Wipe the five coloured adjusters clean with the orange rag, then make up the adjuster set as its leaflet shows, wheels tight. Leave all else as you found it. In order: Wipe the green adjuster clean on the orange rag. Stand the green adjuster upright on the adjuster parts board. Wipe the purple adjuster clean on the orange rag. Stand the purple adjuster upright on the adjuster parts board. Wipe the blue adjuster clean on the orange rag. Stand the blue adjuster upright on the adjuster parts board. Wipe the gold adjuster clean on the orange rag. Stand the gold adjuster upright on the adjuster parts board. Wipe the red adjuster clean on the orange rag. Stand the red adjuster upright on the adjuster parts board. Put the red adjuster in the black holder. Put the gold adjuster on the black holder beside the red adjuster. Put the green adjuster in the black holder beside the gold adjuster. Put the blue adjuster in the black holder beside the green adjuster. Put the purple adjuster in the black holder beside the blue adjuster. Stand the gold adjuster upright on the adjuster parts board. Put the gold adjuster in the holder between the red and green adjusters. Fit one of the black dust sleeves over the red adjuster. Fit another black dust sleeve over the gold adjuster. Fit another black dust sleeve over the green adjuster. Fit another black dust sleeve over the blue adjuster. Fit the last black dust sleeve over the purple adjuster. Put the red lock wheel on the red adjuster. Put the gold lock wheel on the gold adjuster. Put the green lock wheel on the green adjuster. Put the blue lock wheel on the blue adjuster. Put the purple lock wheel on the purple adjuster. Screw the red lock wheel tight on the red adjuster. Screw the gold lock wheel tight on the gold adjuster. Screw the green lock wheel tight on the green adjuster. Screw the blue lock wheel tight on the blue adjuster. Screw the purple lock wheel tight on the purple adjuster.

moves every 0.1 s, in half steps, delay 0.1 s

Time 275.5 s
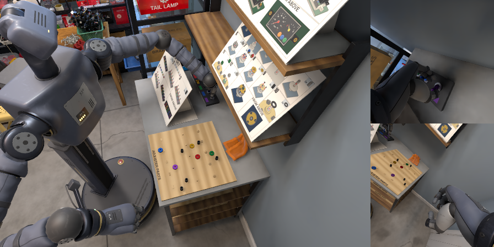C554 R451687290500600500593500538011t517528607i517566608m506543574r490540566l479539560e359665256 L534761490499600494473494404024t515472625i524432625m506432625r490460566l479461560e464670496

Lt500495500i500505500m500505500
Lt499495500i500505500m500505500
Lt500495500i500506500m500505500
Lt500495500i499506500m500505500
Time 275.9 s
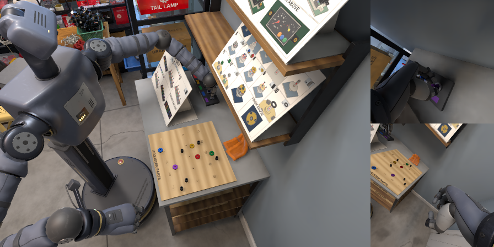C554 R451687290500600500593500538011t517528607i517566608m506543574r490540566l479539560e359665256 L534761490499600494474494404012t515466625i524438626m506438625r490460566l479461560e464670496

Lt500495500i499506500m500505500
Lt500495500i500506500m500505500
Lt500495500i500506500m500505500
Lt500503500i500499500m500498500
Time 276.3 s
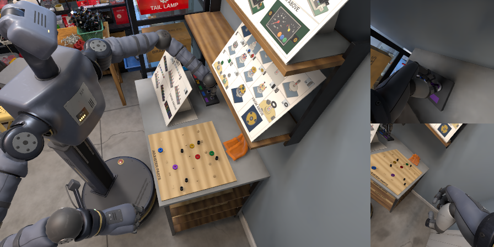C554 R451687290500600500593500538011t517528607i517566608m506543574r490540566l479539560e359665256 L534761490499600494474494404001t515461625i524445626m506444626r490460566l479461560e464670496

Lt500514499i500490499m501488500
Lt500518498i500483499m501484499
Lt500511499i500487499m500490499
Lt500503500i500494500m500497500
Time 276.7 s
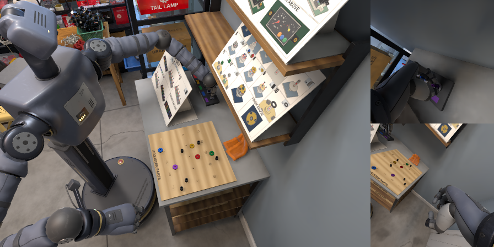C554 R451687290500600500593500538011t517528607i517566608m506543574r490540566l479539560e359665256 L534761490499600494473494404025t515474624i524435625m507432625r490460566l479461560e464670496

Li500500501m500501500
hold
Li500501500m500501500
L500498500
L500486500
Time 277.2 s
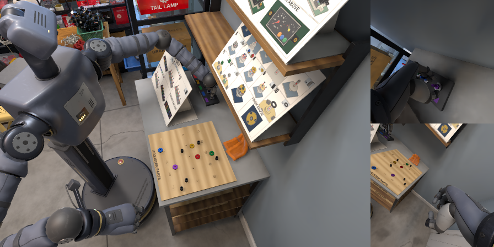C554 R451687290500600500593500538011t517528607i517566608m506543574r490540566l479539560e359665256 L534761490499600494474494404026t515474624i524433625m507432625r490460566l479461560e464670496

L500472500
L499464502
L499466502
L500478500
